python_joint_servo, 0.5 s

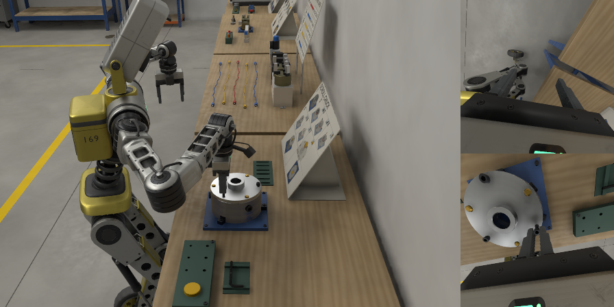R joints 78 81 -66 134 97 -99 70, 300 -298 132, 0 0 -100, -29 -96 0, 11. L joints 125 102 -101 139 -77 110 -53, 234 358 165, 0 0 -100, 100 -7 0, 80. Torso joints 404. Base. Camera 51 -1472 912, 20 85 -48, 97 -24 -2
right.servo_j([1.355, 1.417, -1.160, 2.345, 1.685, -1.736, 1.226])
right.gripper.move(0.011)
left.servo_j([2.179, 1.783, -1.763, 2.433, -1.337, 1.925, -0.932])
left.gripper.move(0.080)
torso.move(0.404)
base.move(0.000, 0.000, 0.000)

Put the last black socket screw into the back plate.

right.servo_j([1.312, 1.424, -1.187, 2.352, 1.633, -1.688, 1.220])
right.gripper.move(0.000)
left.servo_j([2.178, 1.782, -1.764, 2.432, -1.338, 1.924, -0.932])
